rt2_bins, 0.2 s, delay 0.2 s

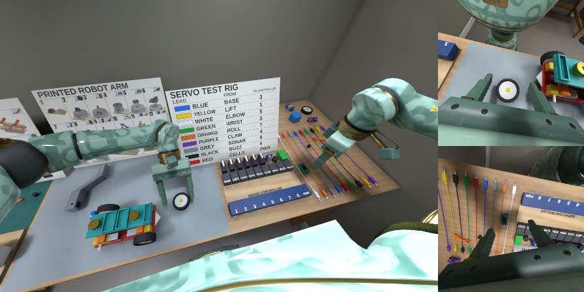R 306 -407 143, 0 0 -100, -38 92 0, 71. L 324 71 59, -71 0 -70, 1 100 0, 76. Base. Camera 133 -18 534, 60 -15 -78, -24 -97 0

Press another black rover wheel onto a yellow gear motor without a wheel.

0 128 128 128 128 128 128 90 129 128 114 128 128 128 78 128 128 128
